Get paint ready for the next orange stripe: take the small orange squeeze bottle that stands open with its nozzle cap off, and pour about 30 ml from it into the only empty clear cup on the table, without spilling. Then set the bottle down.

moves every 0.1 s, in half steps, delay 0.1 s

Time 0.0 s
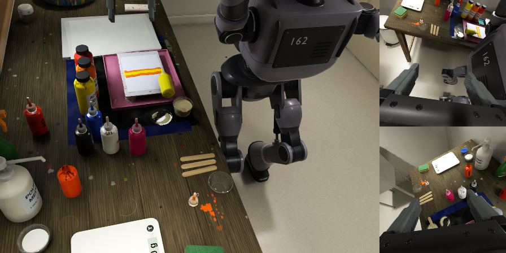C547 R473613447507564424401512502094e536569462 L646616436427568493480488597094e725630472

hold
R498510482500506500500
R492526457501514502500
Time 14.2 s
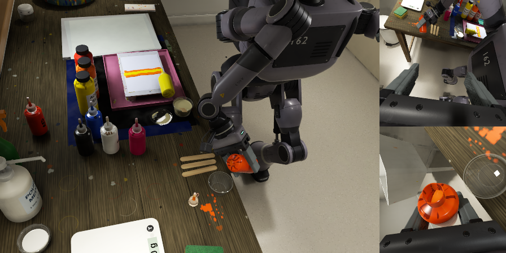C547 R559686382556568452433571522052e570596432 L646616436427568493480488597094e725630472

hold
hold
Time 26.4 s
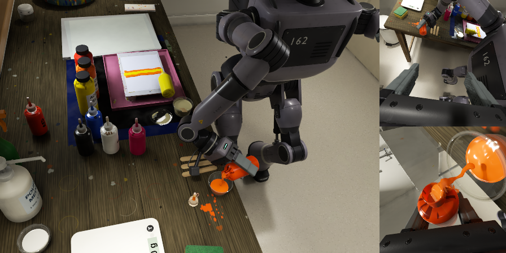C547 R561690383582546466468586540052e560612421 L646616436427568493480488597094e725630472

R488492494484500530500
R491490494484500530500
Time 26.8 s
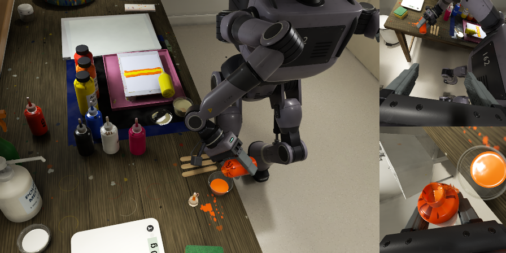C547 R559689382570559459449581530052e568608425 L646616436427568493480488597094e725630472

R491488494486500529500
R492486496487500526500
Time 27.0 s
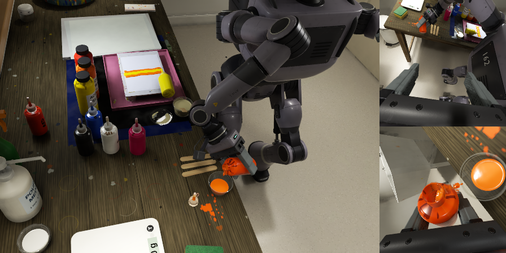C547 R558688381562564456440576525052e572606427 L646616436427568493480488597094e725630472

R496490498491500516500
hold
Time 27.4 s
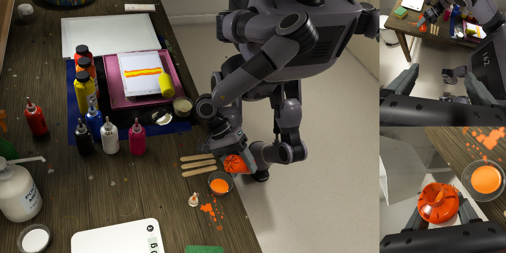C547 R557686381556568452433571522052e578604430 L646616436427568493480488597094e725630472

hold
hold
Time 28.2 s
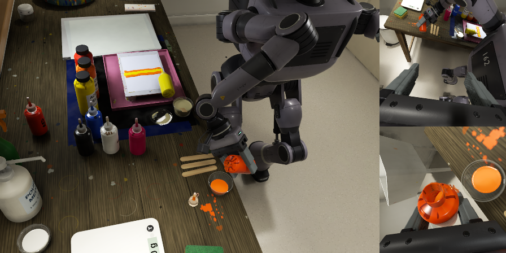C547 R557686381556568453433571522052e578604430 L646616436427568493480488597094e725630472

hold
hold
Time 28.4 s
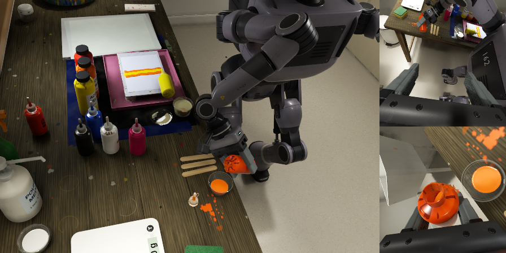C547 R557686381556568453433571522052e578604430 L646616436427568493480488597094e725630472

hold
hold
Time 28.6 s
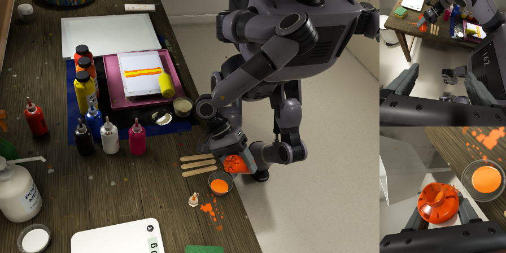C547 R557686381556568453433571522052e578604430 L646616436427568493480488597094e725630472

hold
hold
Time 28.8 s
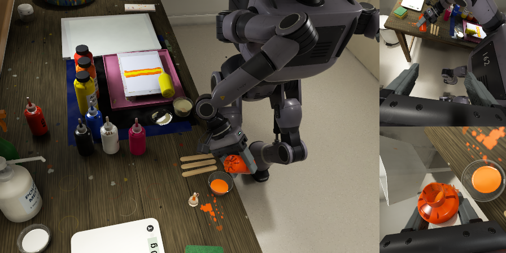C547 R557686381556568453433571522052e578604430 L646616436427568493480488597094e725630472

hold
R494498499498502501500
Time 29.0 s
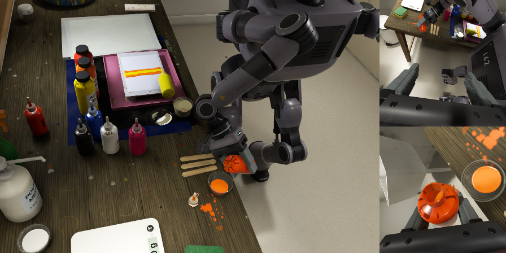C547 R557686381556568453433571522052e578604430 L646616436427568493480488597094e725630472

R468488495500508507500
R437478493500516514500
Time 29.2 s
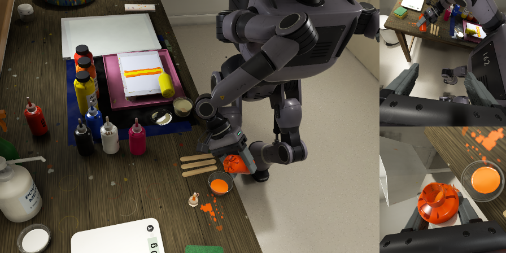C547 R556686381555568452432570522052e578604430 L646616436427568493480488597094e725630472

R412472488501520519500
R396470487502522520500
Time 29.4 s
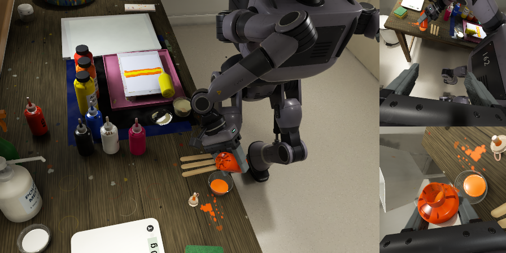C547 R547683380547572448430566527052e577603431 L646616436427568493480488597094e725630472

R390474486502522520500
R389478487502522520500e465496488
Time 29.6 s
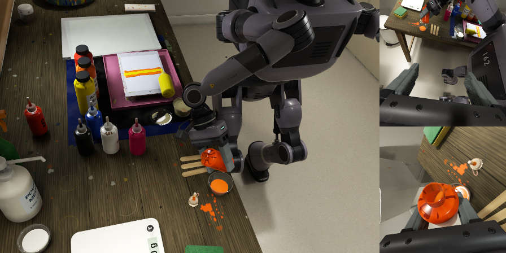C547 R536680378537575446427560533052e575602430 L646616436427568493480488597094e725630472

R389482487502522520500e461498486
R389484487502522520500
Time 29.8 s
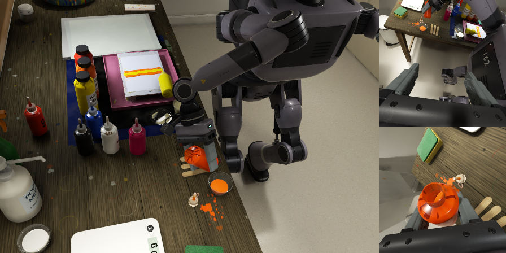C547 R524678377527578444426554540052e571602429 L646616436427568493480488597094e725630472

R390488488502522520500
R391492490501520519500
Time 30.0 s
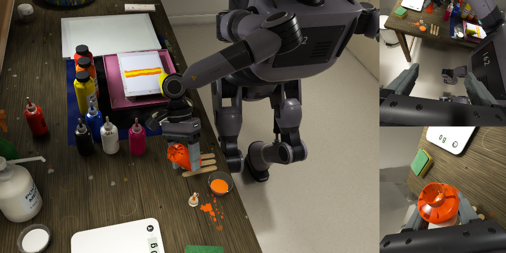C547 R512676376517580443426548546052e567602427 L646616436427568493480488597094e725630472

R392492487501520519500
R392494487502522520500
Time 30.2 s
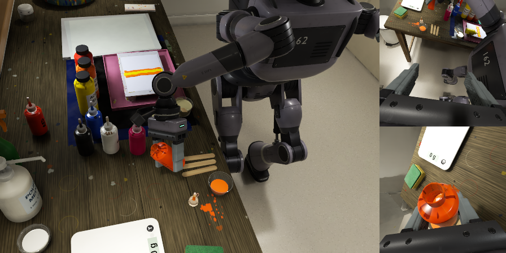C547 R500675375507581442426543552052e563604425 L646616436427568493480488597094e725630472

R392500487501522523500
R390504488501522523500e457528483
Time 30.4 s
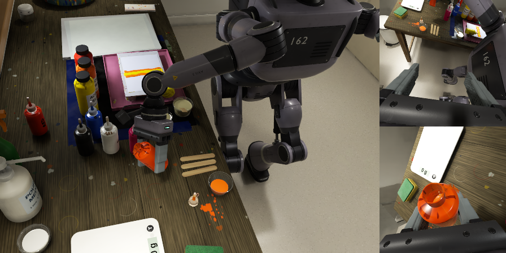C547 R489675373496582443428537558052e558607423 L646616436427568493480488597094e725630472

R387508488500524522500
R391508490500526522500
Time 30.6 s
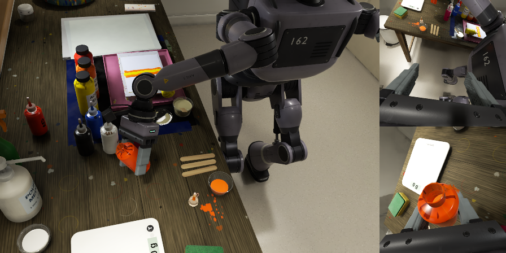C547 R476676372485582445430530564052e553610421 L646616436427568493480488597094e725630472

R391512490503526525500
R394512490501526526500
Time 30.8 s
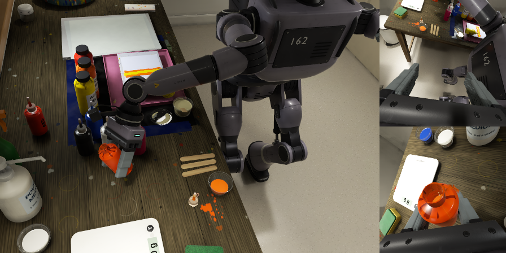C547 R465677371473581447434524571052e548614419 L646616436427568493480488597094e725630472

R399518492501526526500
R409522495501528526500
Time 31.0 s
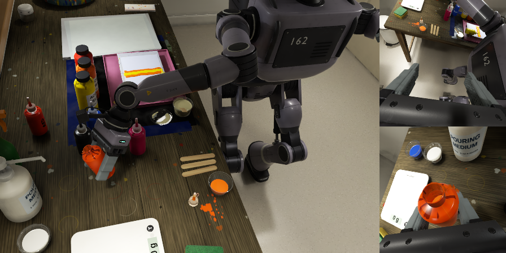C547 R453678370461578451439518577052e544620418 L646616436427568493480488597094e725630472

R419528495501528526500
R431534494503526525500
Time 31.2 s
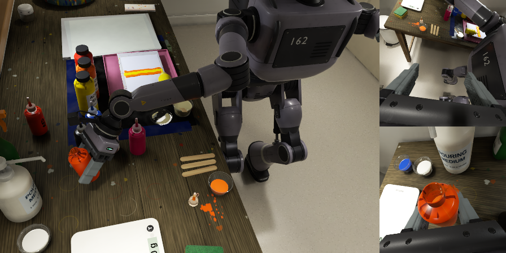C547 R444681370449574457446512583052e540626417 L646616436427568493480488597094e725630472

R444540497503524525500
R460544498501522523500
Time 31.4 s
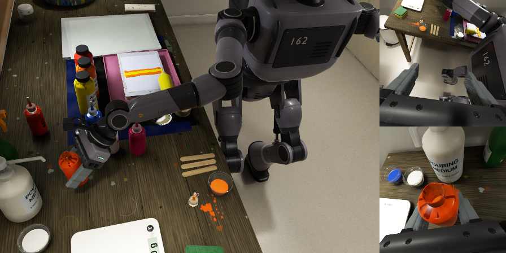C547 R436685369438570463453506588052e537633416 L646616436427568493480488597094e725630472

R474542501500518517500
R484540501501514512500
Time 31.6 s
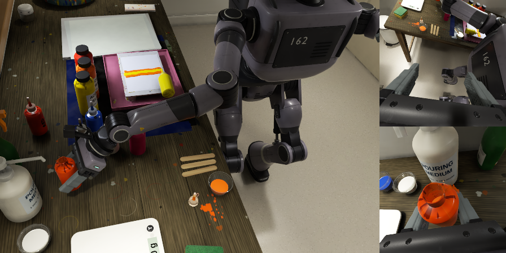C547 R433689369430564468460502592052e536641417 L646616436427568493480488597094e725630472

R491532501500508507500
R496526498
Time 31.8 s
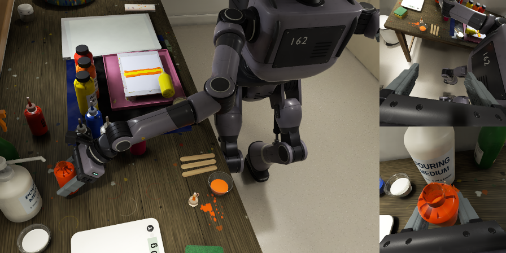C547 R431694370427562472464500593052e535647417 L646616436427568493480488597094e725630472

R499520498
R500514500
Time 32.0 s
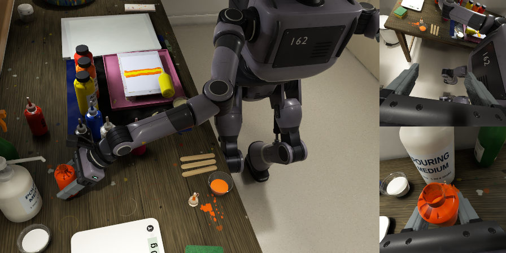C547 R431696369426561472465500594052e534650418 L646616436427568493480488597094e725630472

R500510500
R500508500
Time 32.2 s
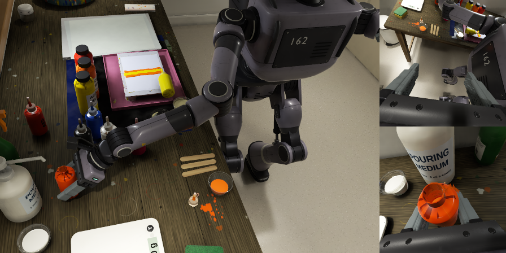C547 R431697369426561472465500594052e534651418 L646616436427568493480488597094e725630472

R500506500
hold
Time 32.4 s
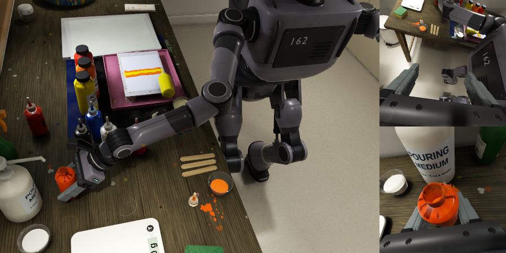C547 R431698369426561472465500594052e534652418 L646616436427568493480488597094e725630472

hold
hold
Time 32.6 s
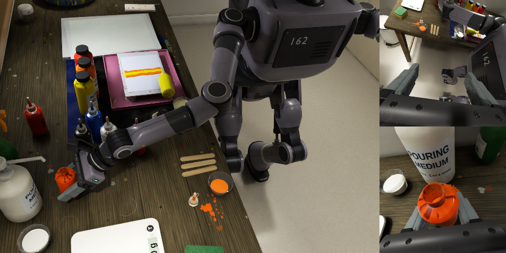C547 R431699369426561472465500594052e534652418 L646616436427568493480488597094e725630472

R498500501500500500528
hold
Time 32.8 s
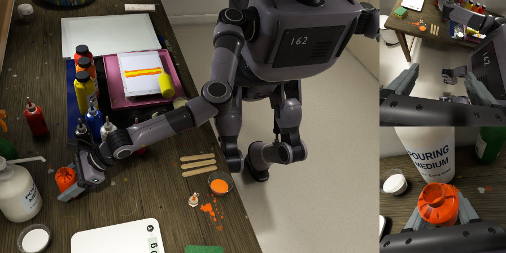C547 R431699369426561472465500594052e534652418 L646616436427568493480488597094e725630472

hold
hold
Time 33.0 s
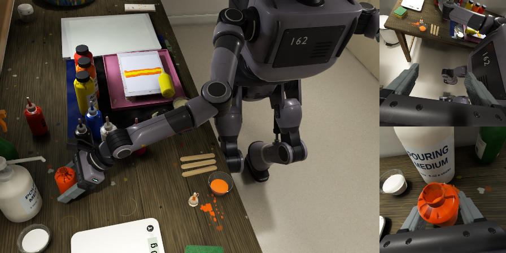C547 R430699369426561472465500594076e533652418 L646616436427568493480488597094e725630472

hold
hold
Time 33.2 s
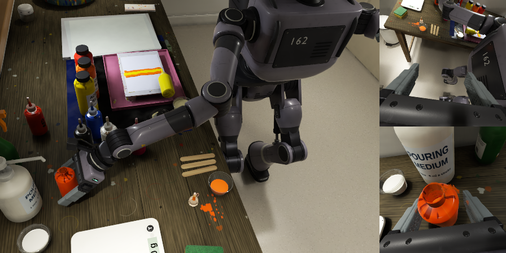C547 R430699369426561472465500594080e533652418 L646616436427568493480488597094e725630472

R504496499
R515486504
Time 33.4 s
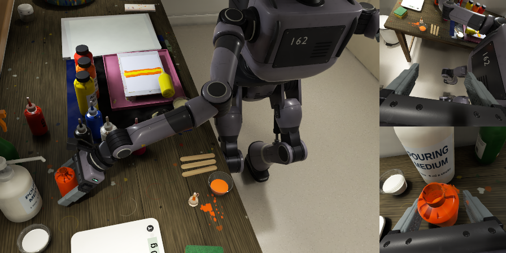C547 R430699369426561472465500594080e533652418 L646616436427568493480488597094e725630472

R526474509
R538460513
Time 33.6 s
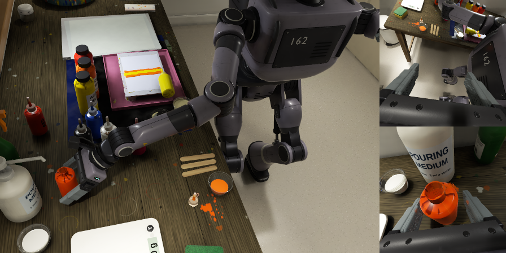C547 R432697370426561472465500594080e535651418 L646616436427568493480488597094e725630472

R545448515
R549434518
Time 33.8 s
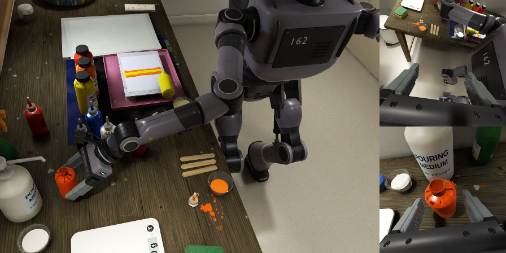C547 R437692371426561472464501593080e540647417 L645616436427568493480488597094e725630472

R549426518e558444496
R546424517
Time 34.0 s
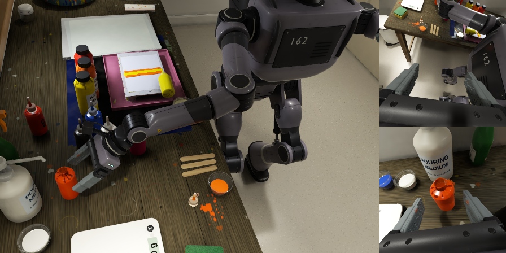C547 R442684373426561471464501593080e547642416 L646616436427568493480488597094e725630472

R543432517
R535442515
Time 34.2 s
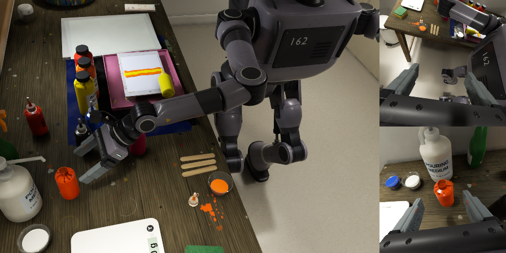C547 R447677375426561471464501593080e553636416 L646616436427568493480488597094e725630472

R525456512
R512476506
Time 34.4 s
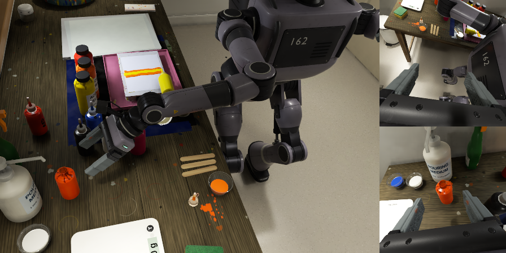C547 R451671377426561471464501593080e558632416 L646616436427568493480488597094e725630472

hold
hold
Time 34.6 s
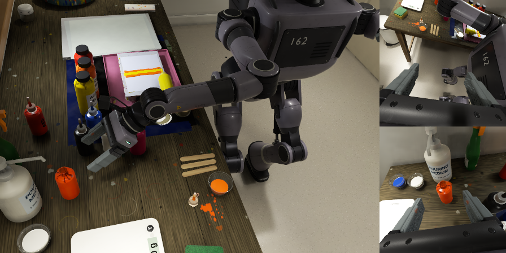C547 R452669377426561472464500593080e560631417 L646616436427568493480488597094e725630472

hold
hold
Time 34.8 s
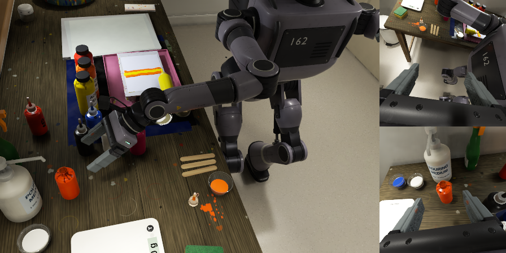C547 R452669377426561472465500593080e560631417 L646616436427568493480488597094e725630472

hold
hold
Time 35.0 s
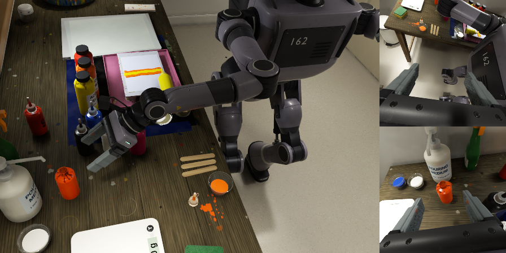C547 R451669377426561472465500593080e560631417 L646616436427568493480488597094e725630472

hold
hold
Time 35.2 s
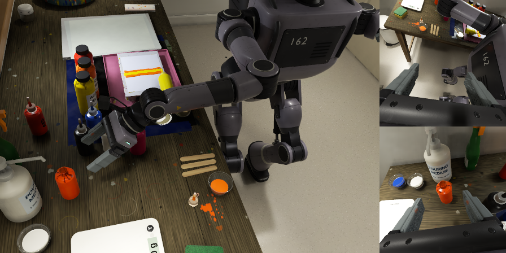C547 R451669377426561472465500594080e560631417 L646616436427568493480488597094e725630472

hold
hold
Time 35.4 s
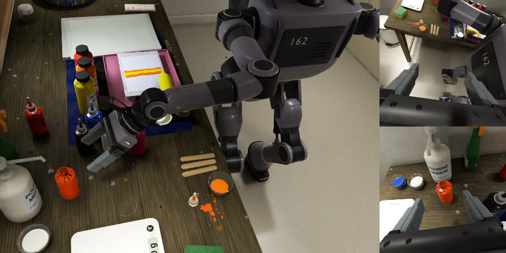C547 R451669377426561472465500594080e560631417 L646616436427568493480488597094e725630472

hold
hold
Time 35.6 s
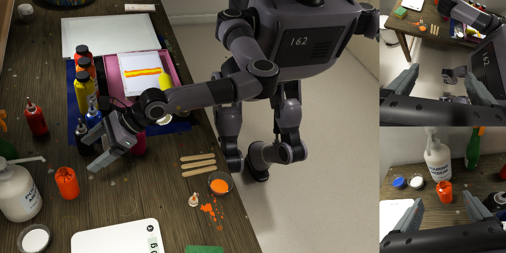C547 R451669377426561472465500594080e560631417 L646616436427568493480488597094e725630472

hold
hold
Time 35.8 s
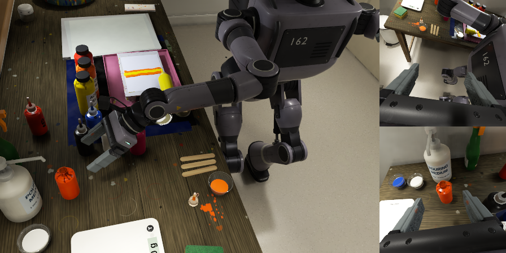C547 R451669377426561472465500594080e560631417 L646616436427568493480488597094e725630472

hold
hold
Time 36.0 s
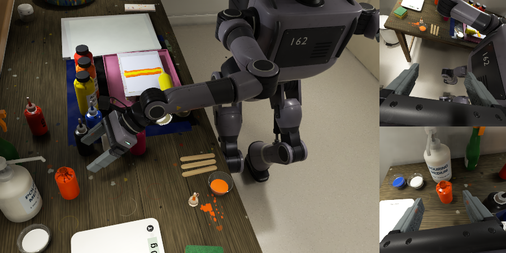C547 R451669377426561472465500594080e560631417 L646616436427568493480488597094e725630472

done
